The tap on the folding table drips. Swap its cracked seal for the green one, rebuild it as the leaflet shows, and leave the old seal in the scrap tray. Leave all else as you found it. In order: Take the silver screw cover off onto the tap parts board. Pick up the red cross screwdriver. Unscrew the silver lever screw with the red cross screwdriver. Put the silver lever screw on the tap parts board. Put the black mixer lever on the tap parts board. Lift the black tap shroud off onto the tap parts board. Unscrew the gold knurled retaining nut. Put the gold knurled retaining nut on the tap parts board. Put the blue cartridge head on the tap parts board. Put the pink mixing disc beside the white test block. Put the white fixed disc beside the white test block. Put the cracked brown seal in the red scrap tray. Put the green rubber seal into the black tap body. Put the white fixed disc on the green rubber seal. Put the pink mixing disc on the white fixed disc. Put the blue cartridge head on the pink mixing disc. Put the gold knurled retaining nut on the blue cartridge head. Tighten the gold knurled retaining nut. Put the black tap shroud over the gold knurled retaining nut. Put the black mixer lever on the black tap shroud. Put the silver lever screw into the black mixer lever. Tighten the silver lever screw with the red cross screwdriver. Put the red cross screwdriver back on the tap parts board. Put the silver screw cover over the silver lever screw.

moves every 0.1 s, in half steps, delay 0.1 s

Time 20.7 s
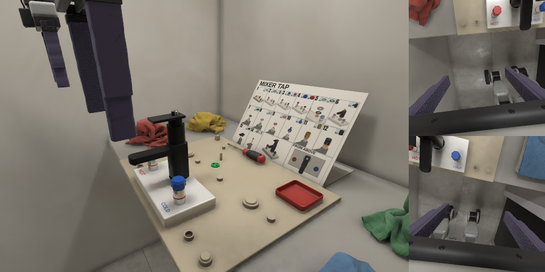C521 R469524313499600500558500419128e486486247 L404524392499600500559500419128e330456397

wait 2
L497498503500498500500
L493496510501496499500
L487494515501492499500
L481492518500490497500e476502495
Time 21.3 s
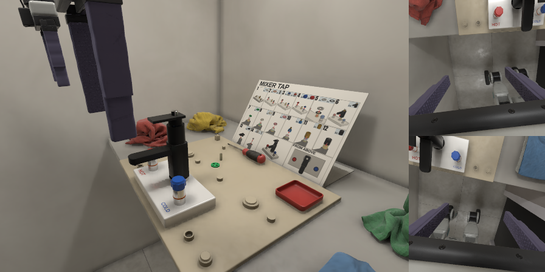C521 R469524313499600500558500419128e486486247 L403523393500600500561500420128e329456397

L480488522501486496500e469502494
L474488525501484496500e465504495
L468488528499482496500e462508495
L466488531499480493500e456514495
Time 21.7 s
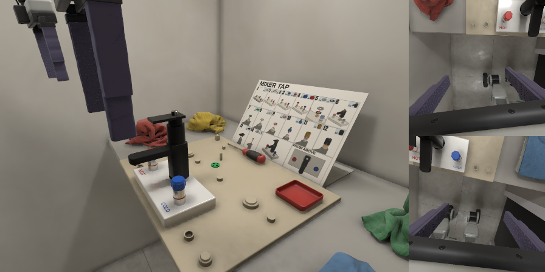C521 R469524313499600500558500419128e486486247 L398521398503600501569498428128e323457396

L463490531499478493500e453518495
L460492528497478494500e453520495
L460494528496478493500e452526494
L459496526494476491500e451532495
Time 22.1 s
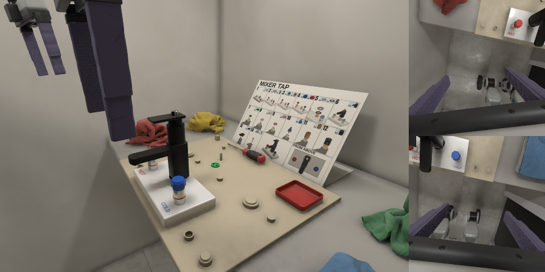C521 R469524313499600500558500418128e486486247 L390519404509600499580492440128e312461395

L460502522492476491500e452538496
L464506515490478490500e456544498
L470512509489480491500e462550498
L476516507487482490500e469554502
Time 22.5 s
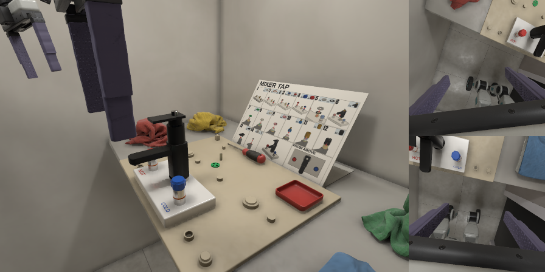C521 R469524313499600500558500418128e486486247 L382519408518598495588481456128e301470394

L484518501485484490500e474558505
L493520493485488490500e486560508
L500522489485490493500e494562511
L512522483485494493500e505560514
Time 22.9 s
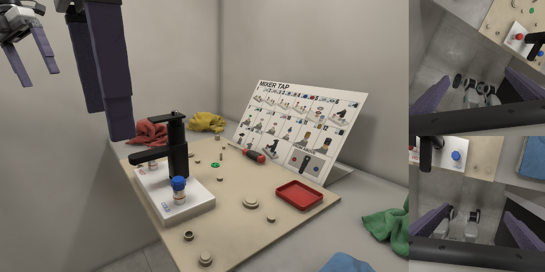C521 R469524313499600500558500418128e486486247 L379523408527595486590470469128e295484395

L520522478485498493500e512558519
L527518474486502494500e524558522
Re499496499 L537514467487506496500e536552523
L543516461489512497500e545548526
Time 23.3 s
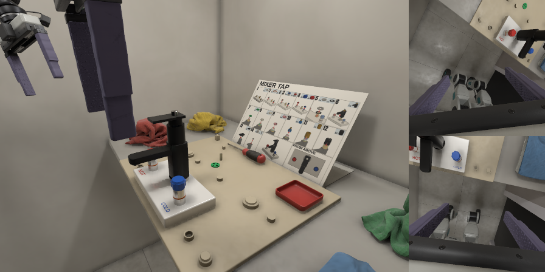C521 R469523313499600500558500419128e486486247 L385527402532591475589462474128e298498399

L552510456492516497500e559542529
L553510451494520500500e563532528
L552506447499524501500e570522526
L550502443501526501500e573512524
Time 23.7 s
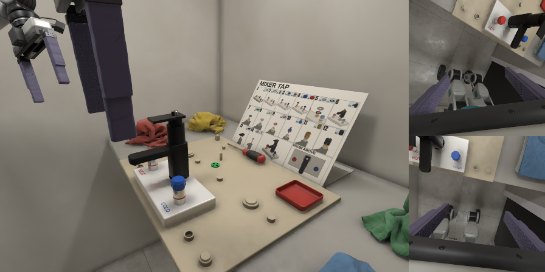C521 R469524313499600500558500418128e486486247 L396530392529590466584459464128e311507405

L549500444506526503500e575500519
L545498445510528504500e575490517
L538496447513528504500e573480512
L532496452514524506500e568476509
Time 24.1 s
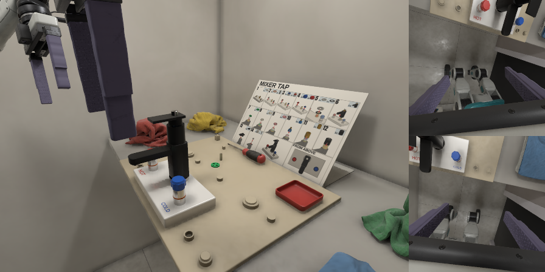C521 R469524313500600500558500418128e486486247 L406530380518592466576465445128e328507410

L528494457517522506500e566468505
L523494464518522507500e561466502
L519494468520520506500e555462497
L515496475518516505500e545464495
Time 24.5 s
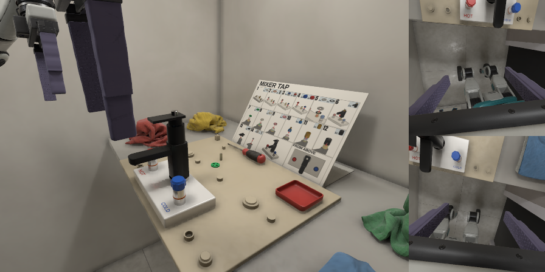C521 R469523313499600500558500419128e486486247 L411528371508597477566478429128e344500411

L512494480518514505500e540462492
L507494485517512506500e535462491
L506494489515510504500e530468491
L506494492514508503500e523472492
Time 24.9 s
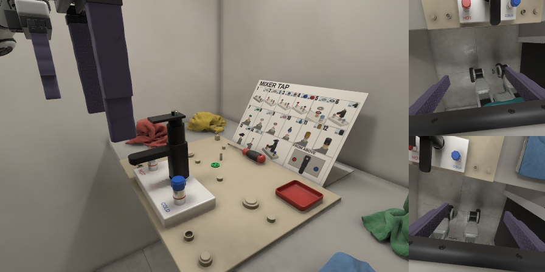C521 R469524313499600500558500419128e486487247 L413527367502600490559491420128e353492409

L504498493511506503500e518476493
L503498494508504503500e514482495
L501498499507504502500e509488497
hold
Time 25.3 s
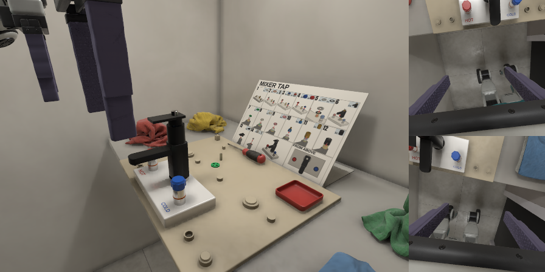C521 R469524313499600500558500419128e486486247 L414527366499600499556499417128e358486408

hold
hold
hold
B502500500
B509500500
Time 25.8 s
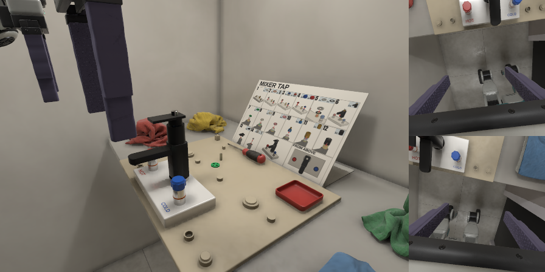C521 R469524313499600500558500418128e486486247 L414527366499600500555500416128e358485408

B521500500
B534500499
L504502501 B545500499
B554500499
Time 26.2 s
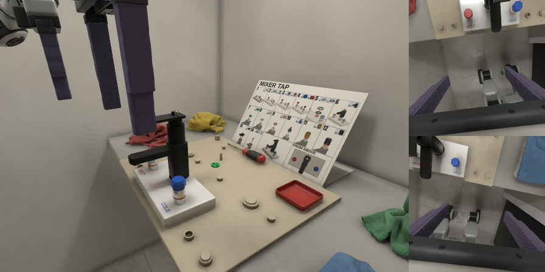C521 R475523318500600500558500418128e493486252 L421527371500600500555500416128e365485413

B559500500
B561500499
B560500499
B556500499
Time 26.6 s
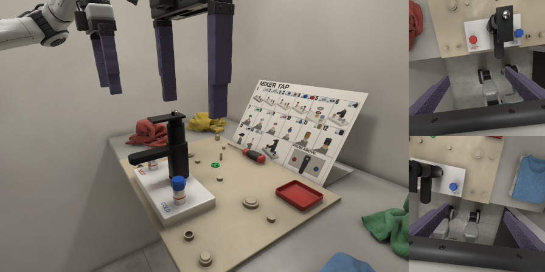C521 R497524333499600500558500418128e513486266 L442527386499600500555500416128e386485427

B550500500
B541500500
B529500499
B516500499
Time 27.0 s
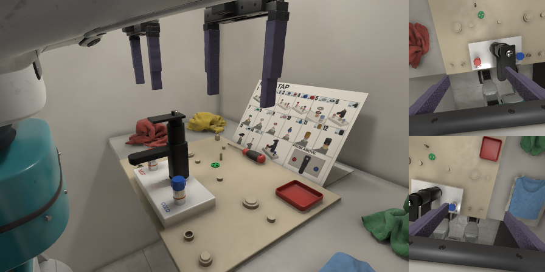C521 R515524346499600500558500418128e532486279 L461527399499600500555500416128e405485440

hold
hold
hold
hold
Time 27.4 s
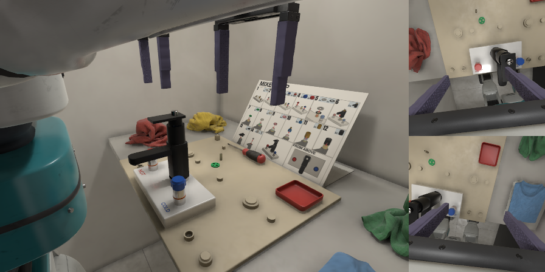C521 R518524348499600500557500418128e535486281 L464527401499600500554500416128e409485443

hold
hold
hold
E502505
E507521
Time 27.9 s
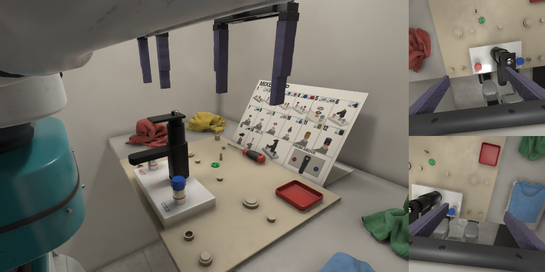C521 R518524348499600500557500418128e535486281 L464527401499600500554500416128e409485443

E514539
E516546
E512535
hold
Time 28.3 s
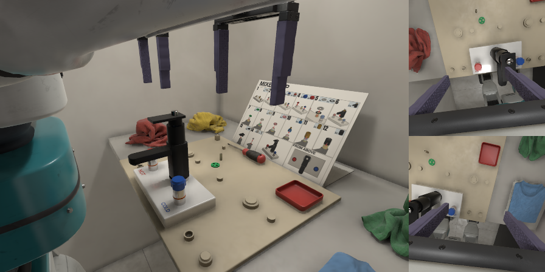C521 R518524348499600500557500418128e535486281 L464527401499600500554500416128e409485443

hold
hold
hold
hold
hold
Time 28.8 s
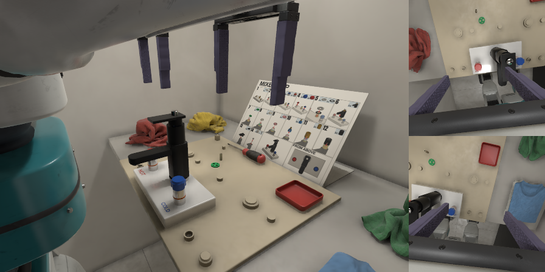C521 R518524348499600500557500418128e535486281 L464527401499600500554500416128e409485443

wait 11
B506500494
B518500485
B527500479
B524499481
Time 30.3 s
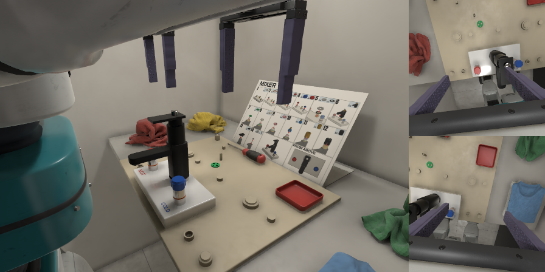C521 R523523347500600500555500416128e537486280 L470526402500600500552500415128e414485445

B512499491
hold
hold
hold
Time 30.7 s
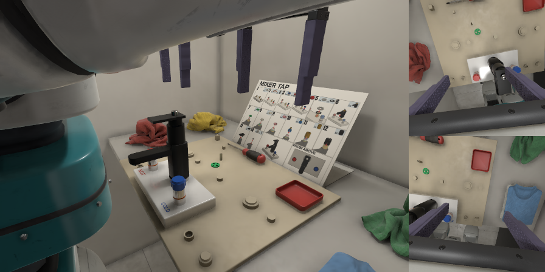C521 R528524347499600500553500415128e541486280 L477527403499600500550500413128e424485448

hold
hold
hold
hold
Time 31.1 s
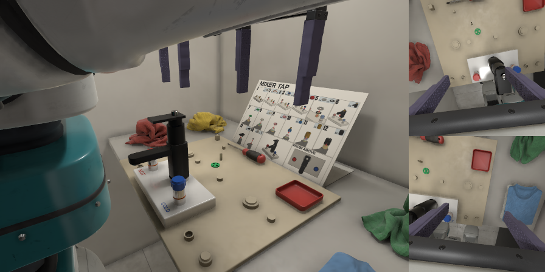C521 R528524347499600500553500415128e541486280 L477527403499600500550500413128e424485448

L501502499500500500460
L500506489500500500460
L500510477500498500460e504490496
L502516465e507478493
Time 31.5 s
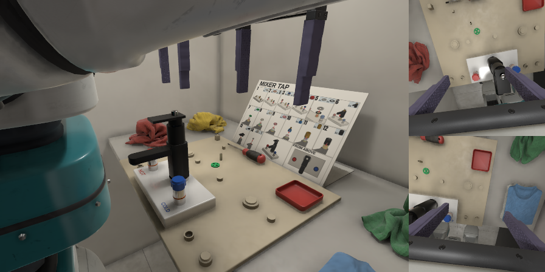C521 R528524347499600500553500415128e541486280 L477528402499600500550500413128e424486448

L504520455500498500460e514474489
L504520452500496500460e519474488
L504520452500496500460e523484486
L505520453499498499475e529494486
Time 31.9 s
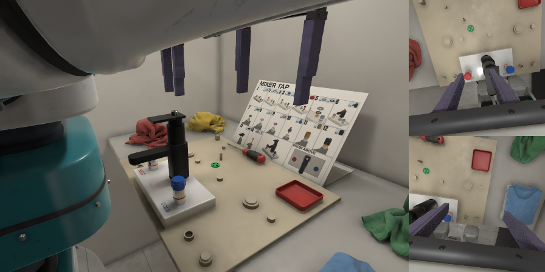C521 R528524347499600500553500415128e541486280 L478532392499600500552501415048e427480445

L505520456497498500500
L504518463
L502514473500498500500
L502508487
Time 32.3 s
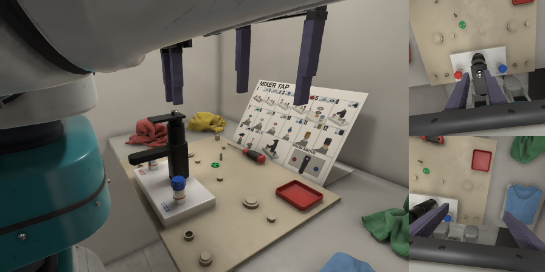C521 R528524347499600500553500415128e541486280 L479536383499600500553500416034e434479443

L500502497
L500500500
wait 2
L500504500
L500508500
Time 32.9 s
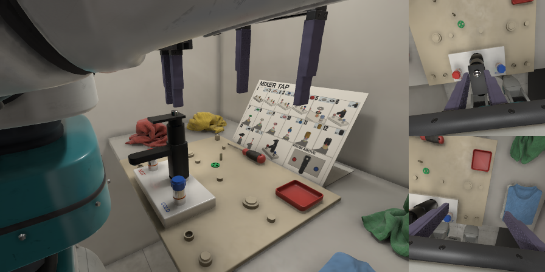C521 R528524347499600500553500415128e541486280 L479537382499600500554500416034e435480442

L499514499
L499518499
L500518500
L499518501
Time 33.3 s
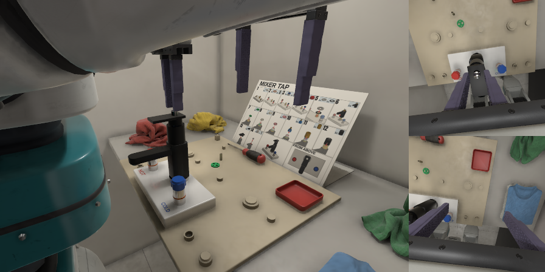C521 R528524347499600500553500415128e541486280 L479540382499600500554500416034e435481442

L499516501
L500514500
L500508500499500499500
hold
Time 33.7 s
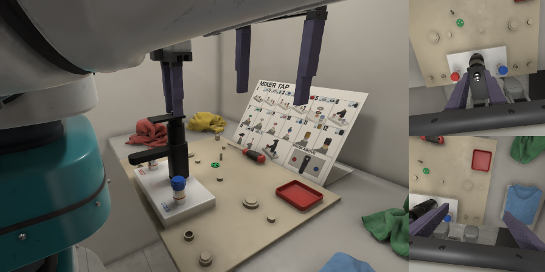C521 R528524347499600500553500415128e541486280 L478543382499600500554500416034e435483443

hold
hold
L501502499500500500466
hold
hold
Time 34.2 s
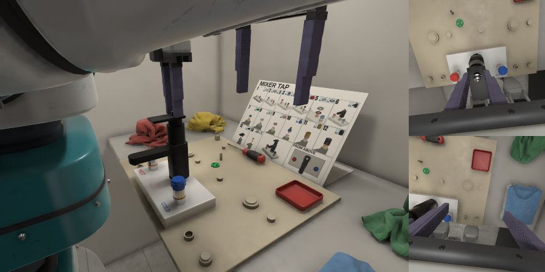C521 R528524347499600500553500415128e541486280 L478543382500600500554500416034e435483443

L500502497
hold
hold
L500502500
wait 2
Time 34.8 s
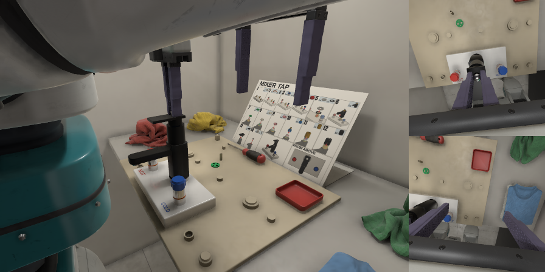C521 R528524347499600500553500415128e541486280 L478543382500600499554500416017e435483443

hold
L500500500
L501500499
L503498500
hold
L501496499500500500500
hold
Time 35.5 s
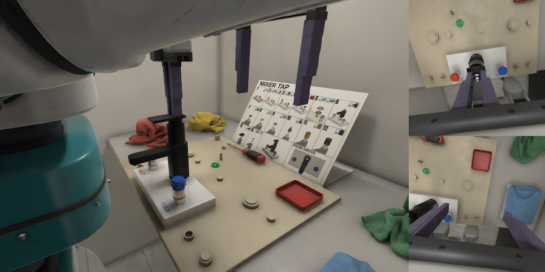C521 R528524347499600500553500415128e541486280 L479543382500600499554500416017e435483443

L501494499
L501494499500500500500
hold
hold
